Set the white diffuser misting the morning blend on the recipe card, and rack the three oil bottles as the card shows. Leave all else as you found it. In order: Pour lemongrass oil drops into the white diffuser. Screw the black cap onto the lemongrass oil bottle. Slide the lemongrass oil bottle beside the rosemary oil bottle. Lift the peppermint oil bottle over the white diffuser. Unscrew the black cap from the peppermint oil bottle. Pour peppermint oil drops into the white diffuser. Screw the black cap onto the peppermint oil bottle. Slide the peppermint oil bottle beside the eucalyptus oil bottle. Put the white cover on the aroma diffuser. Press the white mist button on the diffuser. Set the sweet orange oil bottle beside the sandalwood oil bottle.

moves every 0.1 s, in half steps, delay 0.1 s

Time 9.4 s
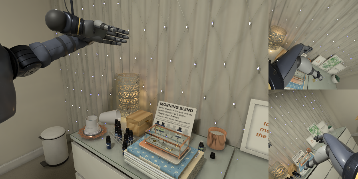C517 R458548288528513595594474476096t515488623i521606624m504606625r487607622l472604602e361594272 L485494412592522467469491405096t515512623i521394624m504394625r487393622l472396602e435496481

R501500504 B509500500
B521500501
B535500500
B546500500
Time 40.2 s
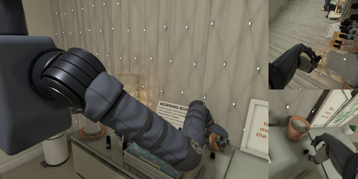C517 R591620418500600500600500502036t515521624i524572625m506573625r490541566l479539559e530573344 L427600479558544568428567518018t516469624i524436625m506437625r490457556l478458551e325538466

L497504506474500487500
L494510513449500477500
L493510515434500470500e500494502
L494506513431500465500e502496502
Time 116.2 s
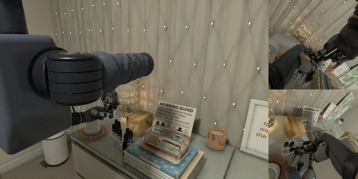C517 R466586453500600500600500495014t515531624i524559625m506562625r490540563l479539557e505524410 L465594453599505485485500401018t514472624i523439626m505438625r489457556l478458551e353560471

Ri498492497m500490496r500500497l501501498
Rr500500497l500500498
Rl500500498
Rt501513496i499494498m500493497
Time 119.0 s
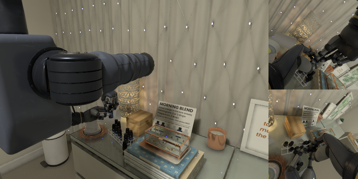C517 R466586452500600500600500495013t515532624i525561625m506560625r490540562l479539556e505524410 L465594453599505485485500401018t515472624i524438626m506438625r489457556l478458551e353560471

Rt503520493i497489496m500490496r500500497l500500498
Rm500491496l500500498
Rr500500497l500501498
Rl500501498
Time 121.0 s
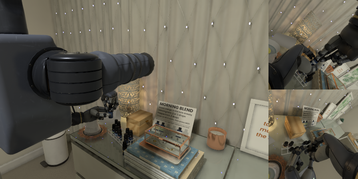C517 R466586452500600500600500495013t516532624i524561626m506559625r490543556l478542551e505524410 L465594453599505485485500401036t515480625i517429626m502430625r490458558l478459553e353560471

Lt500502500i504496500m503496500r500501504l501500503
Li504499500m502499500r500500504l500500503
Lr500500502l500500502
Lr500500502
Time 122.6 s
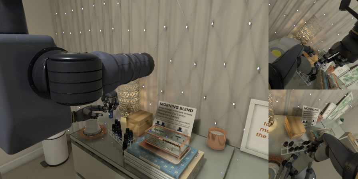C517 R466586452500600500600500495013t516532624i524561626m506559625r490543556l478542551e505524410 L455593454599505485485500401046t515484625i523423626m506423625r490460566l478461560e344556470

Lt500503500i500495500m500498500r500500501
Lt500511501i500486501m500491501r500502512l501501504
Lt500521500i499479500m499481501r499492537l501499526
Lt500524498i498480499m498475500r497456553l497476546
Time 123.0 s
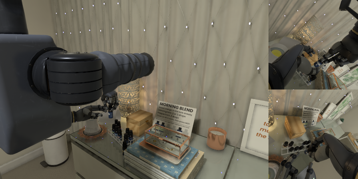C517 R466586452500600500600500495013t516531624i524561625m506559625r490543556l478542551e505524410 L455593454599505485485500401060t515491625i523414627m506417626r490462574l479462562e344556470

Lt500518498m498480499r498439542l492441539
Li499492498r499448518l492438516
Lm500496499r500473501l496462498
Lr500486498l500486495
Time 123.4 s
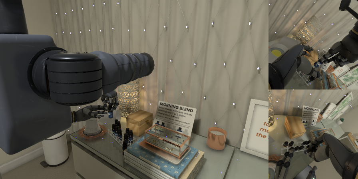C517 R466586452500600500600500495013t516531624i524561625m506559625r490543556l478542551e505524410 L455593454599505485485500401096t515512623i521396625m504394626r488403623l472405606e344556470

hold
hold
Ll500498499
Ll500498499
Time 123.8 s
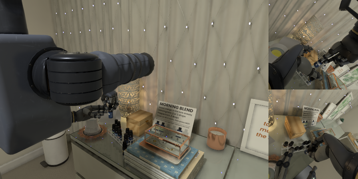C517 R466586452500600500600500495013t516531624i524561625m506559625r490543556l478542551e505524410 L455593454599505485485500401096t515512623i521394624m504394625r487393622l472398603e344556470

hold
Ll500499499
hold
hold
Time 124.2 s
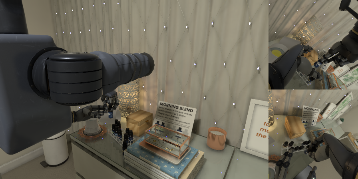C517 R466586452500600500600500495013t516531624i524561625m506559625r490543556l478542551e505524410 L455593454599505485485500401096t515512623i521394624m504394625r487393622l472396602e344556470

Ll500501501
hold
hold
Ll500499499
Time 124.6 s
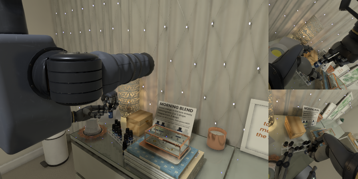C517 R466586452500600500600500495013t516531624i524561625m506559625r490543556l478542551e505524410 L455593454599505485485500401096t515512623i521394624m504394625r487393622l472397603e344556470

Lt500496501i500503501m500504500r500504500l500501501
L502500498
L504500499t500494501i500506501m500502500r500502500l500500501
L509498497498502502500t500492501i500507501m500509500r500508500l500506503
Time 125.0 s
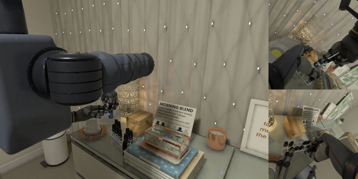C517 R466586452500600500600500495013t516531624i524561625m506559625r490543556l478542551e505524410 L455593454599505485485500401096t515509624i521397625m504397625r487397622l472398603e344556470

L513498496496502501500t500491500i500508500m500512500r500511500l501508504
L519500495496500501500t500487500i500512500m500512500r500511500l501511505
L521502494495500503500t500488500i500511500m500512500r500511500l500512503
L526500492t500487500i500512500m500512500r500511500l500511502
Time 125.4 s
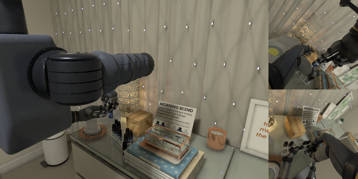C517 R466586452500600500600500495013t516531624i524561625m506559625r490543556l478542551e505524410 L458593454599506484484497401072t515496624i521410625m504409625r487408622l473408608e346557470

L530500493t500494500i500505500m500505500r500504500l500505500
L525500496t500496500i500505500m500505500r500505500l500503500
L517500497t500497500i500505500m500505500r500505500l500504500e519504506
Rt501520494i498486495m500494498 L509500497t500496500r500505500
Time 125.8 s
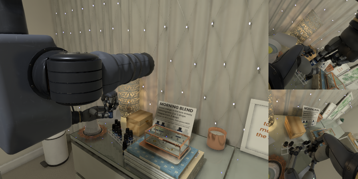C517 R466586452500600500600500495013t516531624i524561625m506559625r490543556l478542551e505524410 L464593452598506484484496401054t515488624i521418626m504418625r488416622l473417609e351560471

Lt500496500i500505500m500505500r500505500l500504500
Lt500496500i500505500m500505500r500505500l500504500
Lt500496500i500505500m500505500r500505500
L500500500t500496500i500506500m500505500r500505500l500504500
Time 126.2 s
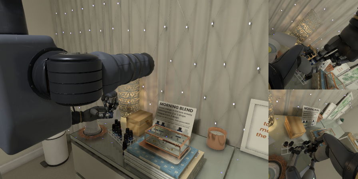C517 R466586452500600500600500495013t514532624i524561625m506560626r490543556l478542551e505524410 L465593452598506483484496401043t515483624i521425626m504425625r488423622l473423609e353560471

Rt504519493m500492497 Lt500496500i500506500m500505500r500506500l500504500
Lt500496500i500506500m500505500r500506500l500504500
Lt500496500i500506500m500505500r500506500l500504500
Lt500496500i500506500m500505500r500506500l500504500
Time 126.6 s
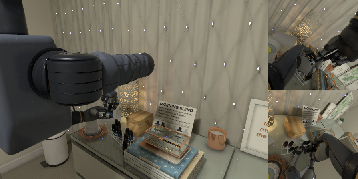C517 R466586452500600500600500495013t515532624i524561625m506559626r490543556l478542551e505524410 L465593452598506484484496401031t515478624i521432626m504431625r488430622l472427610e353560471

Lt500496500i500506500m500505500r500506500l500505500
Lt500496500i500501500m500505500r500506500l500505500
Lt500495500m500500499r500506500l500506500
Rt504522492i497485494m500492496 Lt500495500i500499499m500499499r500506500l500506500
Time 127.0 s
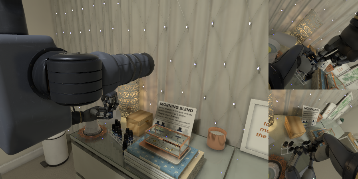C517 R466586452500600500600500495014t515531624i524561625m506559626r490543556l478542551e505524410 L465594452598506484484496401023t515474624i521435626m504436626r488437622l472433610e353560471

Rt504520494i497486495m500493497 Lt500497499i500504499m500502499r500502499l500506500
Lt501482494i499513496m500507498r500505498
Lt503467486i499520493m500511496r501507497
Lt505461481i499523491m500512496
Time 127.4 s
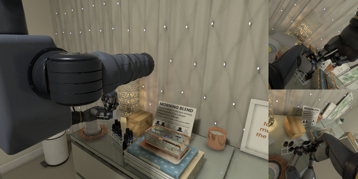C517 R466586452500600500600500495014t515531624i524561626m507559625r490543556l478542551e505524410 L465593452598506484484496401019t515471624i521437625m504437625r487439622l472440610e353560471

hold
Lt504462482l500501500
Li498523491m501512495
Rt502517495i497488496m500494498
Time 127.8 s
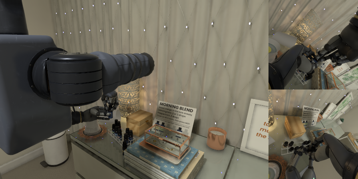C517 R466586452500600500600500495014t516531625i524561626m507559625r490543556l478542551e505524410 L465594452598506483484497401018t516470624i522437625m504437625r488439622l472441610e353560471

Rt501507498i499495498m500498499
Rt500499500i500501500m500501500
Rt500498500i500502500m500502500
Rt500497500i500503500m500503500
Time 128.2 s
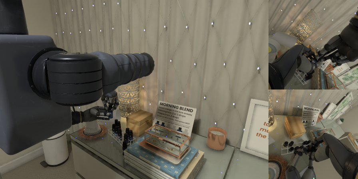C517 R466586452500600500600500495016t516530625i525563626m507560625r490543556l478542551e505524410 L465594452598506483484497401018t516470624i522437626m504438625r488439622l472441610e353560471

Rt500496500i500504500m500504500
Rt500493500i500507500m500510500r500500503l500499503
Rt500495500m500508500r500499503
Rr500498507l501498506
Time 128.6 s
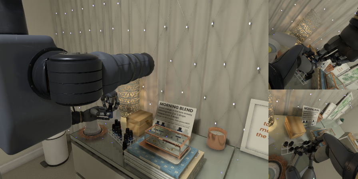C517 R466586452500600500600500495028t516524625i525568626m507568625r490542557l478541552e505524410 L465593452598506484484496401018t516470624i522437626m504438625r488440622l472441610e353560471

Ri499501500r500499504l500499504
Rr500500504l500500503
R502500502r500500502l500500502 L500500500504500499500
R501498506500502500500t500504500i500496500m500497500r500499504l501499503 L500500502511500498500
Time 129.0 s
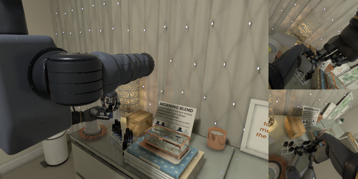C517 R466586452500600500600500495033t515523625i524571626m507571625r490541563l478540557e505524410 L465593452598506484484497401018t516470624i522437626m504438625r488440622l472441610e353560471

Rt500506500i500493500m500495500 L502500502513500496500
R500500502m500495500 L502500502513500496500
Rt499505500i500493500m500495500 L500500500509500497500
Rt499505500i500493500m500495500
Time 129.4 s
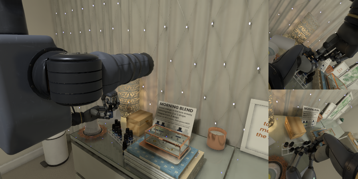C517 R466586453500600500600500494022t516528625i524564626m507566625r490540566l479539560e505524410 L465593453599505484484506402018t517470624i522437626m504438625r488440622l472441610e353561471

Rt500505500i500493500m500495500
Rt500500499i500498500m500494500 Lt502463482i498524490
Rt500506498i499495498m500498499
Rt502517495i498491497m499494497r500500498l500501498
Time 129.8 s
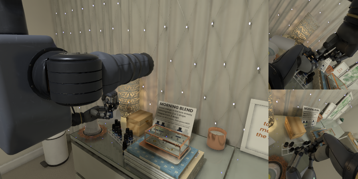C517 R466586453500600500600500494017t515528625i524560626m507561626r490540566l479539560e505524410 L465594453599505484484507402018t516470624i523437626m504438625r488440622l472441610e353561471

Rt502524492i498489495m499492495r500500497l501500497
Ri498489496m499491496l501500497
Ri498489496m500490496r500500497l501500497
Rt502522492r500500497
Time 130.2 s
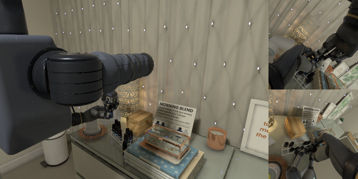C517 R466586453500600500600500494013t515532624i524558625m506561625r490540563l479539557e505524410 L465593453599505484484507402018t516470624i523437625m504438625r488440622l472441610e353561471

Rt502523492i498488496m500489495r500500497l500500498
R500500498500484500500t502524491r500500497l500500498 L500500500
R501500496498466500500t502525491m499488494l500500498
R501500496500456500500i497488495r500501497l500501498e522476490
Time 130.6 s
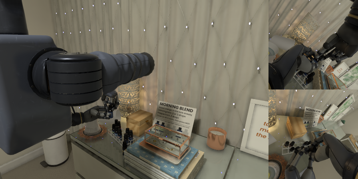C517 R466586453500600500600500503013t516532624i525558626m507561625r490540560l479539554e506523410 L465594453599505484484507402018t516471624i523437625m504438625r488440622l472441610e353561471

R501500496500454500500t501528489i496486494m499487494l500501498e518454489 Lm501512494r500505499
R501498496500470500500t499529488i496485494m499487494
R500498498500488500500r499501499l500501499
R500500500t496529488e502492498
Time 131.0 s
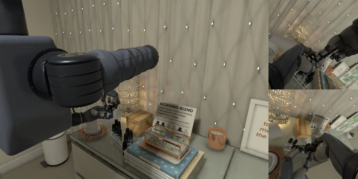C517 R466586452500600500596500528012t520532624i523559626m506560624r490541557l479540552e509517408 L465593453599505484484507402018t516471624i524438625m505439624r487440622l472441610e353561471

Rl500501499
Rt495529488r500501499l500501499
hold
R500500498500488500500
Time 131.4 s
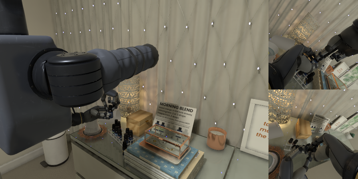C517 R466586452500600500596500529012t519532624i523559626m506560624r490542556l478542551e509516408 L465593453599505484484507402018t516472624i524438625m505439624r487440622l472441610e353561471

R501500496500472500500
R503500494500464500500t494529488m500489495r500501499
R503500496500464500500 Lt503460481r501505498
R502500498498474500500
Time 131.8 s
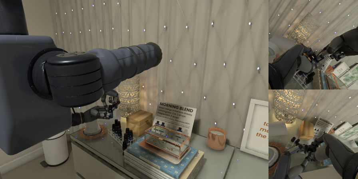C517 R466586452500600500588500547012t519532624i523560626m506559624r490543556l478542551e512514406 L465594453599505484484507402018t516472624i523439625m505439624r487440622l472441610e353561471

R500500498t492529487i498482492 Lm499510496
hold
Rt490528487 Lt502460481r500503499
R500500498500498502500t490529487i497482493
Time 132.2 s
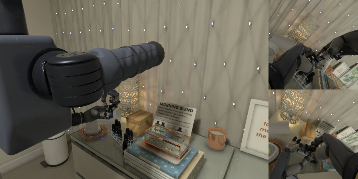C517 R466586452500600500585500553012t520533624i524560626m506559625r490543556l478542551e514514405 L465594453599505485484507401018t517472624i523439625m504440624r488441621l472441610e353561471

R502500498500484502500t490530486i496481493m500489495
R502500498500468500500t489530486e521484484
R502500498500472500500
Rt488530486m500489494
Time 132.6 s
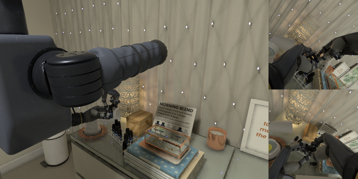C517 R467586452500600500577500564012t520533624i524560626m506559625r490543556l478542551e516512403 L465593453599505485485507401018t517472624i523439625m504440624r488441621l472441610e353561471

hold
hold
R500500500498476500500t488532485i497480492m500488494
R500500500500458500500t488533483i497479491m500487493
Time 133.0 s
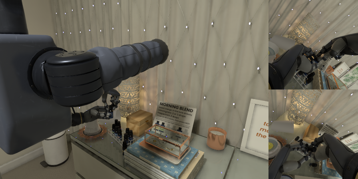C517 R466586452500600500574500567012t519533624i524560626m506559625r490543556l478542551e517512402 L465594453599505485485507401018t517472624i523439625m504440624r488442621l472441610e353561471

R500500498500470500500 Lt502459480r500501500
R500500498500488500500t489534483i495481492m499487493
R500500500t493534484i494485494
Rt506530487i497493497m497479490
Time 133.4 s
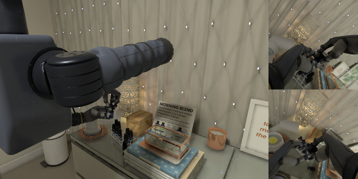C517 R466586452500600500561500579007t502535622i524551623m508565626r490543556l478542551e520511399 L465593452599505484484507402018t516472624i524439625m504440624r488441621l472441610e354561471

R500500500500500500500t512529488m497478489
hold
Rt514530487
Li496522490r501503499
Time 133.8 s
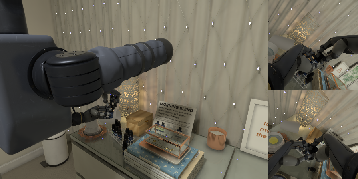C517 R466586452500600501560499580007t502535622i524550623m508564626r490543556l478542551e520511399 L465593452599505484484507402017t516472624i524439625m504440624r488441622l472441610e354561471

R500500500500500500500t515531487i498495498m497477489
hold
Rt514531487i497492497m497476488 Li503520492m501510495
Rt513531486i497490495
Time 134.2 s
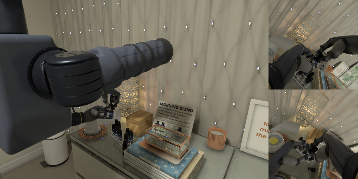C517 R466586452500600501560499580009t506535623i524553624m507565626r490543556l478542551e520511399 L465593453599505484483507402017t515471624i516439625m504440624r488441621l472441610e353561471

R500500500500500500500
Rt514531486
Lt502461481i500522491
Rt515532486m494475487
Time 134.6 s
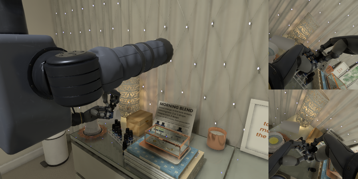C517 R466586452500600501560499580009t507535623i524553624m511565626r490543556l478542551e520511399 L465593453599505484484507402017t516471624i520438625m504439624r488441622l472441610e353561471

hold
Rt509519494i498494498m497485494 Lt501465484i502519493m500509496r499502500
Rt497502499i500498499m504498499 Lt501467486i502518493
Rt493500499i500498499m506503500 Lt501469488i502517494
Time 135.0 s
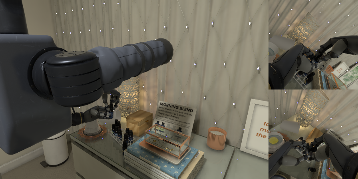C517 R466586452500600501560499580011t514533624i525557625m505563626r490543556l478542551e520511399 L465593453599505484484507402017t515471624i519438625m504439624r488440622l472441610e353561471

Rt494499499i499500499m503504500 Lt501471488i501516494m501509496r500504499
Rt497498499i499502499m502504500 Lt501472489
Rt500494500i501509500m502506500r500499502l500499501 Lm501508497
Rt504485500i500519500m500512499r500499504l500499504 Lt501473490i500515495
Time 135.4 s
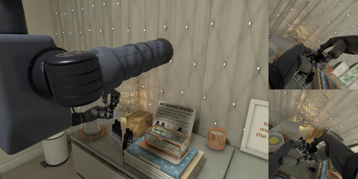C517 R466586452500600501560499580017t508530623i525557624m510568626r490543556l478542551e520511399 L465593453599505484484507402018t515471624i520438625m505439624r487440623l472441610e353561471

Rt506488501i499520501m497507499r500498507l501498506
Ri498511501l500500504
Rt503498501m497499500r500499503l500500502
R500498498498518500500t502500500i500499500r500500502l500500502
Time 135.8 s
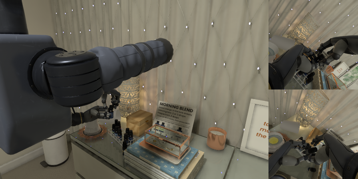C517 R466586452500600501560499580044t513518624i524577625m508576625r490541562l478540556e520511399 L465593453599505484484507402018t515471624i521438625m505438625r487439623l472441610e353561471

R505496497498552500500i500499500r500500502
R504496499498576500500r500500502e457516535
R502498500500584500500r500500502l500500501
R500500500500586500500t500502500m500499500l501499502
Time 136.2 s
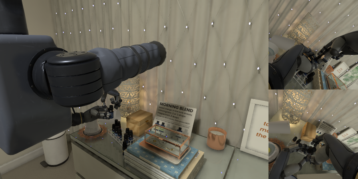C517 R467585452500600500587500549042t515518624i524575625m507576625r490540564l478540558e515513404 L465594453599505484484507402018t515471624i521438625m505438625r487439623l472441610e353561471

R500502500500586500500t501509499i499496500m500496499r500500499l501499500e457554527 Lt501474491i499514495
R500502500498570500500t500503500i500498500m500498500r500500501l501499501e468552519
R500502500498536500500t500499500i500499500m499500500
Ri500501500m500501501l500500501
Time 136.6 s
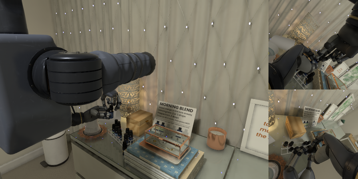C517 R467586452499600499600501495035t515523624i523573625m507573625r490540565l479539559e506523409 L465594453599505484484507402018t515472624i520438625m505439625r487440623l472441610e353561471

Ri500501500m500501500
R500500498
Rt500504500i500495500m500495500
Ri500495500
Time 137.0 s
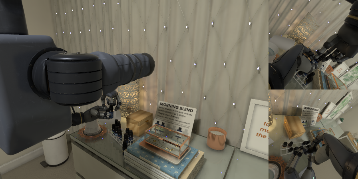C517 R467586452500600499600500494039t515520624i523574625m506574625r490540566l479539560e506524410 L465593453599505484484507402018t515472624i520438625m505439625r487440623l472441610e353561471

R500502500m500495500
Rt500503500i500495500m500495500
Rt500503500m500495500
Ri500495500m500495500
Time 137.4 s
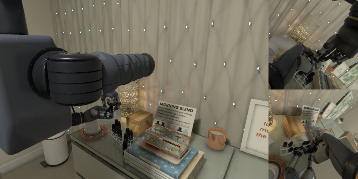C517 R467586452500600499600500494028t515524624i523567625m506567625r490540566l479539560e506524410 L465593453599505484484507402018t515472624i520438625m505439625r487440623l472441610e353561471

Rt500503500i500495500m500495500
Rt500503500i500495500m500495500
Rt500503500i500495500m500495500
Rt500504501i500500499m500500499
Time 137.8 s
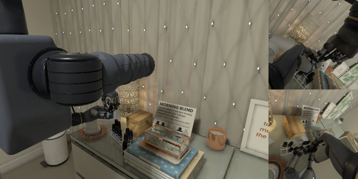C517 R467586452500600499600500494019t515528624i524562626m506562626r490540566l479539560e506524410 L465594453599505484484507402018t515472624i520438625m505439625r487440623l472441610e353561471

Rt500504500
Rt500506498i499495499m500495498r500500499
Rt501514495i499489498m499489497r500500497l500500498
Rt502521492i498485496m499485495l501500497
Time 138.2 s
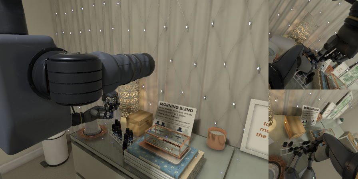C517 R467586452500600499600500494016t515530624i524562625m507561625r490540566l479539559e506524410 L465593453599505484484507402018t515472624i520438625m505439625r487440623l472441610e353561471

Rr500500497
Rt502522492r500500497l501501497
Rr500500497
Rr500500497l500500498
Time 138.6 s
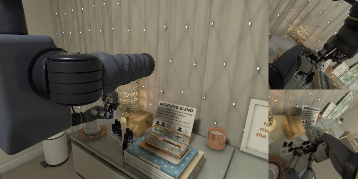C517 R467586452500600499600500494013t515531624i524560625m506559625r490540562l479540556e506524410 L465593453599505484484507402018t515472624i520438625m505439625r487440623l472441610e353561471

Ri497487495r500500497l500500498
hold
Rr500501497l500501498
hold
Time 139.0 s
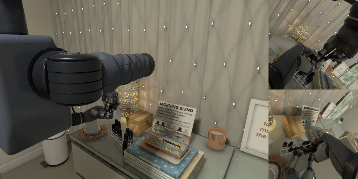C517 R467586452500600499600500494013t515531624i523560625m506559625r490540559l479540553e506524410 L465593453599505484484507402018t515472624i520438625m505439625r487440623l472441610e353561471

hold
Rr499501499l500501499 Lt501485496i500508498m500504498r500502499
Lt500499500i500501500m500501500r500501500
Lt500501500i500499500m500499500r500499500l500498500
